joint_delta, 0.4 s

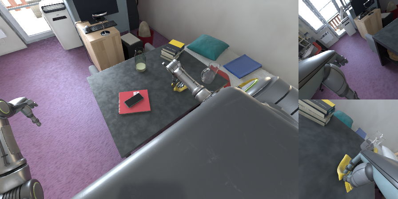R joints 12 34 83 4 -95 87, 538 -603 826, 0 13 -99, 0 -99 -13, 0, tips 18 48 148, 27 67 150, 5 65 149, -15 59 145, -33 62 130. L joints 30 12 94 8 -87 9, 729 266 983, 0 0 -100, -100 0 0, 114, tips 18 13 147, 25 -124 148, 5 -124 149, -15 -125 145, -33 -123 122. Torso joints 875. Camera 115 -42 1593, 46 -33 -83, -58 -81 0

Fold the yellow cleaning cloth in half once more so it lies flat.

R524603366740576475499t503532486i496481492m500492496r500500500l500500500
